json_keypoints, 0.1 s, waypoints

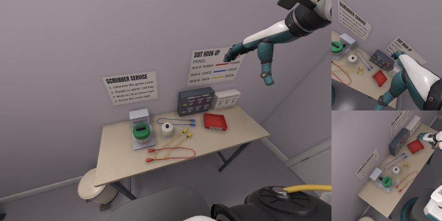R 331 -353 500, 0 0 -100, 100 0 0, 96, tips 15 -36 106, 21 129 107, 4 130 109, -13 130 104, -31 124 85. Base. Camera 75 -30 659, 69 -19 -69, -27 -96 0
{"arm": {"points": [331.6, -353.6, 620.2, 273.3, -353.3, 500.4, 389.3, -353.3, 500.1], "thumb": [14.8, -36.1, 106.4], "index": [21.0, 129.5, 106.9], "middle": [3.8, 130.4, 108.5], "ring": [-12.7, 130.4, 104.4], "little": [-30.6, 123.7, 85.1]}, "base": [0.0, 0.0, 0.000]}

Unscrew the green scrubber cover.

{"arm": {"points": [331.4, -353.7, 620.8, 273.4, -353.6, 500.8, 389.4, -353.6, 500.8], "thumb": [14.7, -36.2, 106.3], "index": [21.0, 129.5, 106.8], "ring": [-12.6, 130.4, 104.4], "little": [-31.0, 124.9, 83.5]}, "base": [-34.0, 85.5, 0.001]}
